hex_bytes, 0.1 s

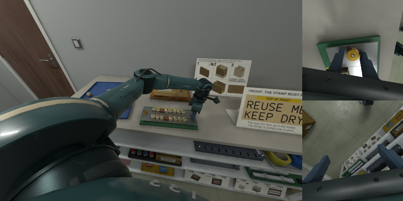R 429 222 -116, 0 100 0, -72 0 70, 110. L 259 456 435, 0 100 0, -46 0 -89, 36. Base. Head 44 38. Camera 1370, 0 61 79, 100 0 0

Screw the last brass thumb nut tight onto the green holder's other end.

8008008008008008000007F980180D801802553AC5800800800800800
